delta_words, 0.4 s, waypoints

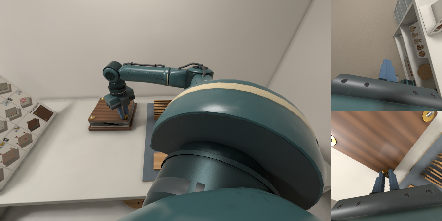R -188 441 494, 0 100 0, 69 0 73, 12. L -468 319 -138, -33 93 17, 44 0 90, 0. Base. Head -64 40. Camera 522, 0 64 77, 100 0 0

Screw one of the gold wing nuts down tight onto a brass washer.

R away 1 cw 19 close 3 B500500500
